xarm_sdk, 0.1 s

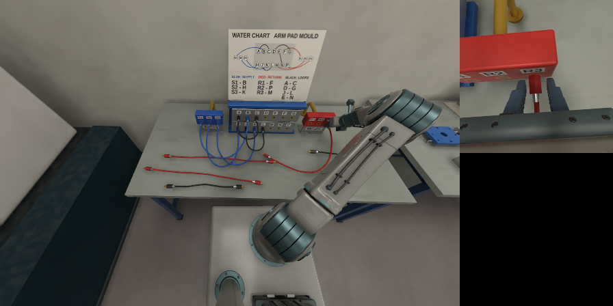R 627 -422 908, 57 -1 -82, -2 -100 0, 31. Base. Head 0 55. Camera -4 150 1538, 57 0 -82, 0 -100 0
arm.set_servo_cartesian([627.5, -422.4, 907.8, 179.9, -35.0, -1.3])
arm.set_gripper_position(240)
base.move(0.0, 0.0, 0.0)
head.move(-0.1, 55.1)

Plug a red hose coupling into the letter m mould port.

arm.set_servo_cartesian([610.9, -421.6, 931.4, 179.9, -35.0, -1.4])
arm.set_gripper_position(251)
head.move(-0.1, 55.0)
